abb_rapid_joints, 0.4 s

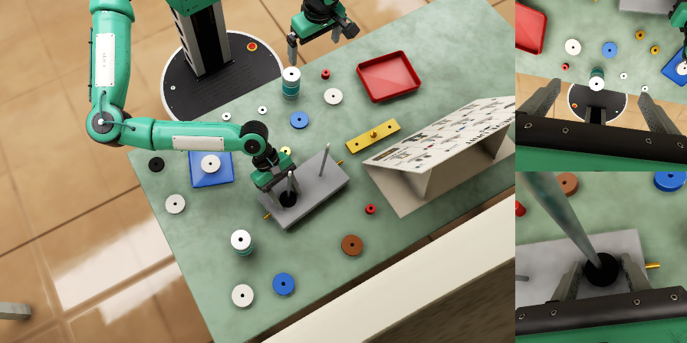R joints 70 33 -78 91 -141 64 -124, 763 -138 52, 67 9 -74, 14 -99 0, 57. L joints 101 23 -73 95 -77 110 -105, 548 62 324, 0 0 -100, 0 -100 0, 110. Torso joints 504. Base. Camera 1042 -342 1155, -33 15 -93, 51 86 -5
T_ROB_R: MoveAbsJ [69.9,33.0,-78.0,90.7,-140.7,64.1,-124.4], vmax, fine, tool0;
T_ROB_R: g_MoveTo 56.6;
T_ROB_L: MoveAbsJ [101.2,23.4,-72.8,94.8,-77.4,110.4,-104.8], vmax, fine, tool0;
T_ROB_L: g_MoveTo 110.0;
Set_torso [503.6];
Set_base [0.0,0.0,0.0];

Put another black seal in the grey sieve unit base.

T_ROB_R: MoveAbsJ [70.2,33.3,-77.9,91.6,-140.5,64.6,-124.2], vmax, fine, tool0;
T_ROB_R: g_MoveTo 65.6;
T_ROB_L: MoveAbsJ [101.6,24.1,-73.6,95.5,-77.4,109.3,-105.4], vmax, fine, tool0;
T_ROB_L: g_MoveTo 80.0;
